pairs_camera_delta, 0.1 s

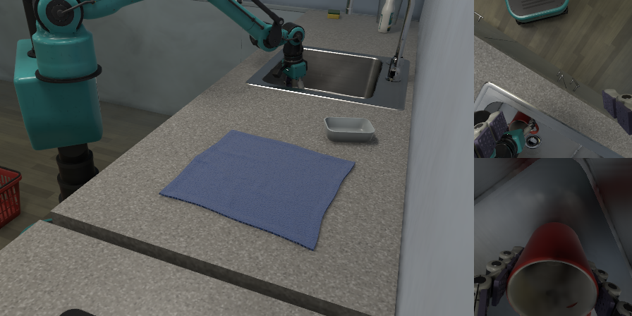R 216 -206 1515, 13 81 57, -43 -48 77, 76. L -23 -524 1417, -3 86 52, -39 -49 78, 116. Camera 1405, 3 -86 -52

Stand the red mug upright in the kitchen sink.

R: position x=-1 y=+15 z=+9 grip=-10 | L: position x=+0 y=+0 z=+0 rotation rx=+0.0 ry=+0.0 rz=-0.1
